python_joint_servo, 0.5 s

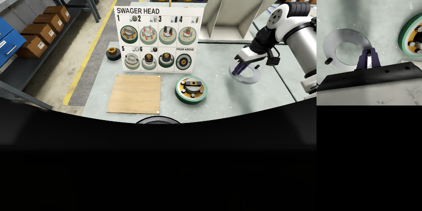R joints 93 103 -83 92 103 -96 -18, 612 -384 100, 0 0 -100, -31 95 0, 12. Torso joints 522. Base. Head 0 63. Camera 233 0 485, 45 0 -89, 0 -100 0
arm.servo_j([1.626, 1.789, -1.450, 1.605, 1.797, -1.682, -0.310])
arm.gripper.move(0.012)
torso.move(0.522)
base.move(0.000, 0.000, 0.000)
head.move(-0.001, 1.099)

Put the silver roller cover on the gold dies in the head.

arm.servo_j([1.648, 1.825, -1.421, 1.698, 1.844, -1.678, -0.185])
arm.gripper.move(0.000)
torso.move(0.518)
